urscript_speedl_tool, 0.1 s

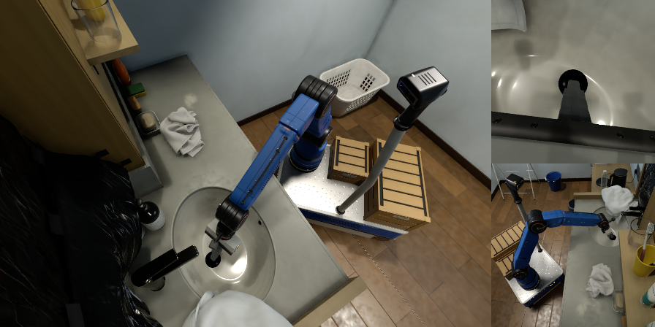R -96 1017 171, -27 91 -33, -77 0 63, 0. Camera 1691, 2 86 51, 100 -3 0

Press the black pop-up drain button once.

speedl(in_tool([0.012, 0.000, -0.026, 0.00, 0.02, 0.00]), a=5)
rq_move(255)
